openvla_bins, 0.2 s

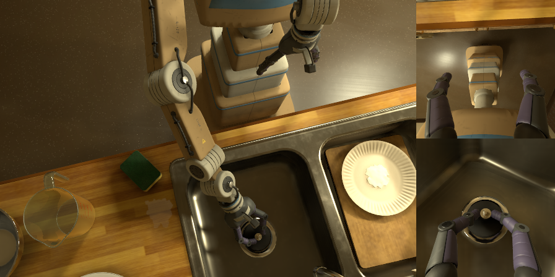R 140 277 951, 49 70 51, -74 65 -18, 18, tips 0 -18 145, 0 17 146. L 207 -192 867, 0 26 97, -97 23 -6, 126, tips 0 75 146, 0 -74 147. Camera 1807, 0 -26 -96

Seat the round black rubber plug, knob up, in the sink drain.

128 128 127 128 128 128 53 128 124 128 128 132 128 128 128 128 128 128 128 255 128 128 128 128 128 128
